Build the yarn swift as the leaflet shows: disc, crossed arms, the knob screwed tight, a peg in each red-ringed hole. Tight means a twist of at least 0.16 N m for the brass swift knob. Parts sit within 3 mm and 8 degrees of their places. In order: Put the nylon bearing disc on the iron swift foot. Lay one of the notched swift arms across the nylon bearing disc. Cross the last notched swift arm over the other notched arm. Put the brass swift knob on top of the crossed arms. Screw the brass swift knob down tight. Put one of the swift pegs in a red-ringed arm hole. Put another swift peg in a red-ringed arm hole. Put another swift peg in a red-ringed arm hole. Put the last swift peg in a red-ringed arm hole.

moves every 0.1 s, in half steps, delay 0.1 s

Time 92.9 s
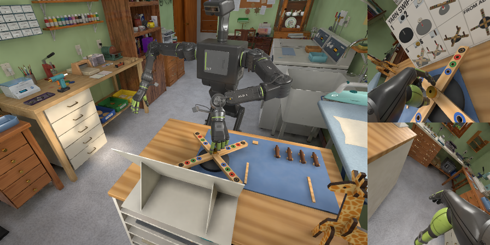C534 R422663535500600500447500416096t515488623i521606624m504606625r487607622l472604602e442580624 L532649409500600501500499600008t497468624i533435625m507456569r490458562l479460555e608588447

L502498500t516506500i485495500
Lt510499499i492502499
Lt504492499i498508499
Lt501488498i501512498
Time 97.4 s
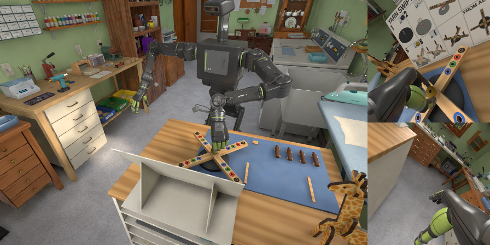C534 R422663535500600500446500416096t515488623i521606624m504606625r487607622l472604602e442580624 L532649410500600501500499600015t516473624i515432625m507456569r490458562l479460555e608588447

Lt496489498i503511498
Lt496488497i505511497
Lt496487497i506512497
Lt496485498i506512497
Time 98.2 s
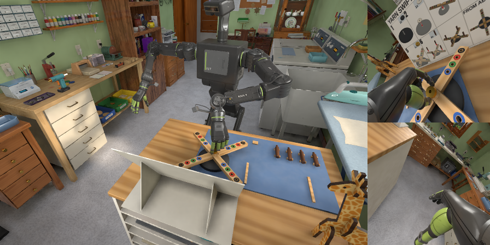C534 R422663535500600499447500416096t515488623i521606624m504606625r487607622l472604602e442580624 L532649410500600501500499600008t502468624i528436625m507456569r490458562l479460555e608588447

Lt495500500i504499500
Lt496501500i504498500
Lt501504500i499495500
Lt509508500i492492500
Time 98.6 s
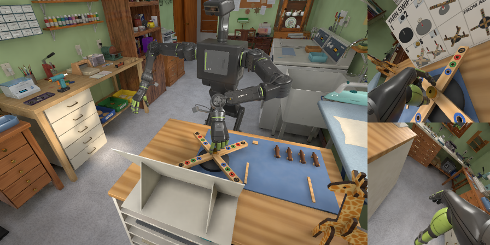C534 R422663535500600500446500416096t515488623i521606624m504606625r487607622l472604602e442580624 L532649409500600501500499600006t496467624i533437625m507456569r490458562l479460555e608588447

Lt516509500i485492500
Lt517507500i484494500
Lt511501499i490500499
Lt505493499i497507499
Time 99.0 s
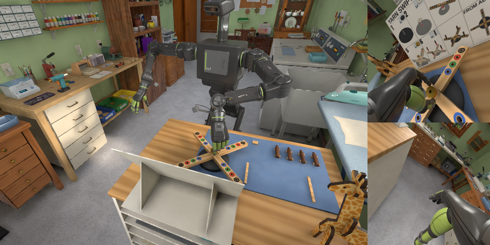C534 R422663535500600500447500416096t515488623i521606624m504606625r487607622l472604602e442580624 L532649409500600500500500600020t514477624i516427625m507456569r490458562l479460555e608588447

Lt502488498i501512498
Lt498488498i501512498
hold
Lt497489498i503511498
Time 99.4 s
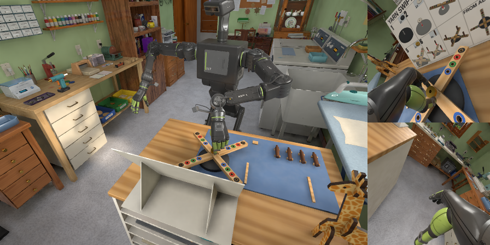C534 R422663535500600500446500416096t515488623i521606624m504606625r487607622l472604602e442580624 L532649410500600501500499600015t515474624i515432625m507456569r490458562l479460555e608588447

Lt496488498i505511498
Lt495487498i506512498
Lt495486497i506512497
Lt496485498i505513497
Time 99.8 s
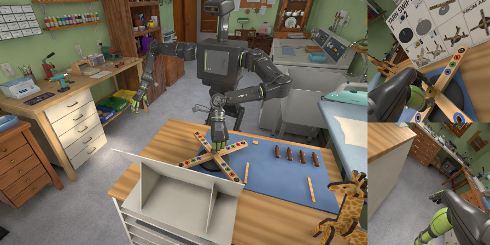C534 R422663535500600500446500416096t515488623i521606624m504606625r487607622l472604602e442580624 L532649409500600501500499600013t509473625i521433625m507456569r490458562l479460555e608588447

Lt498484498i503513497
Lt500485498i501513497
Lt496496500i503503500
Lt496499500i504500500
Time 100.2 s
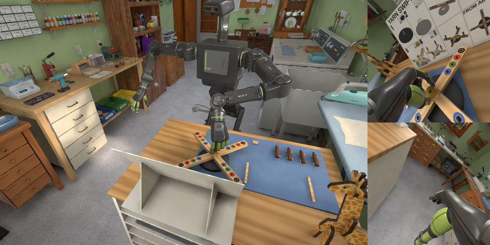C534 R422663535500600499446500416096t515488623i521606624m504606625r487607622l472604602e442580624 L532649410500600501500499600006t501467624i530438625m507456569r490458562l479460555e608588447

L504500500t495501500i504498500
Lt498502500i501497500
Lt505507500i494493500
Lt514509500i487492500
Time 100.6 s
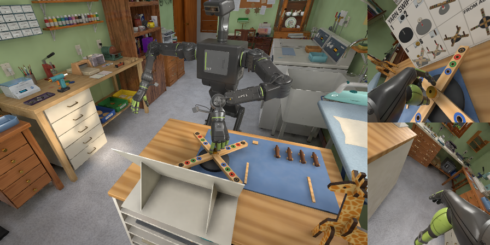C534 R422663535500600500447500416096t515488623i521606624m504606625r487607622l472604602e442580624 L532649409500600501500499600009t496469625i533435625m507456569r490458562l479460555e608588447

Lt518508500i483493500
Lt514503499i488498500
Lt507496499i494504499
Lt502490498i500511498
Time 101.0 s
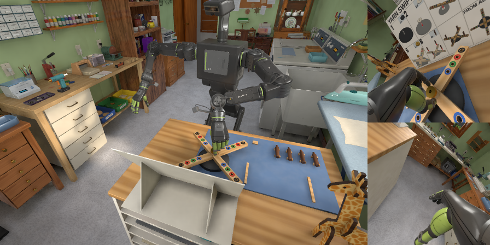C534 R422663535500600500447500416096t515488623i521606624m504606625r487607622l472604602e442580624 L532649409500600501500499600019t516476624i515428625m507456569r490458562l479460555e608588447

Lt501487498i502513498
Lt498489498
Lt497489498i502511498
Lt496488497i503511497
Lt495487497i505512497
